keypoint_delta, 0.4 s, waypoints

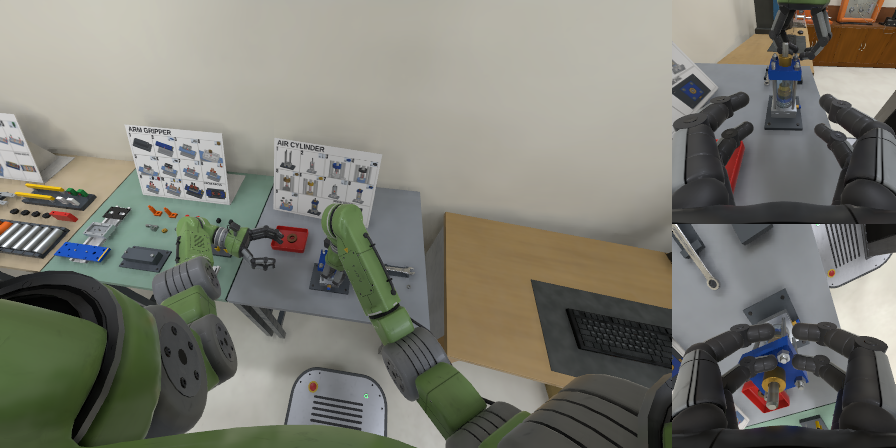R 16 690 323, 0 100 0, -54 0 -84, 15, tips 18 -15 131, 18 15 130, -18 16 131, -18 -15 130. L -192 679 387, 96 26 -14, -14 0 -99, 72, tips 18 44 147, 18 -44 147, -18 -43 147, -18 44 146. Base. Camera 839, 0 81 59, 100 0 0

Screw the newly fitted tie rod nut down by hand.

R502500502497500509504501496t500500500i500500500m500500500r500499500 L500500500499501497499501506t500500500i500500500m500500500r500500501 B500500500
